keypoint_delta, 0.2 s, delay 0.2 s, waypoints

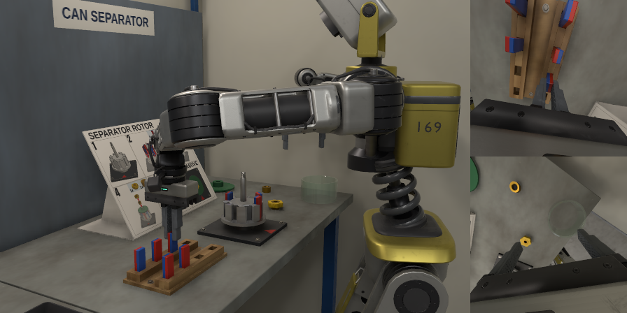R 215 248 1485, 0 100 0, 97 0 25, 110. L -139 364 1000, 0 100 0, -88 0 48, 11. Base. Camera 1248, 0 19 98, 100 0 0

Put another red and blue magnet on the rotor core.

R500500500 L503468502510499495491499505 B499500500
